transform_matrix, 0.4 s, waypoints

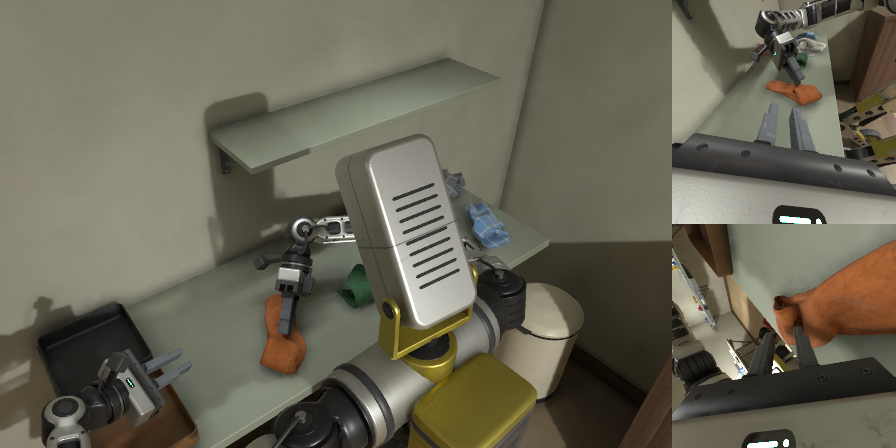R 358 44 57, -48 59 -65, 40 -51 -76, 27. L 353 275 141, 20 -94 -28, -91 -8 -40, 17. Base. Camera -303 468 917, 61 -52 -60, -65 -76 0
right matrix: 0.778 0.404 -0.481 0.358 0.628 -0.506 0.591 0.044 -0.005 -0.762 -0.647 0.057; gripper: 0.027
left matrix: -0.359 -0.911 0.203 0.353 -0.333 -0.078 -0.940 0.275 0.872 -0.405 -0.276 0.141; gripper: 0.017
base: 0.000 0.000 0.000

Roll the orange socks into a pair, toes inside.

right matrix: 0.778 0.416 -0.470 0.361 0.628 -0.519 0.580 0.040 -0.002 -0.747 -0.665 0.062; gripper: 0.030
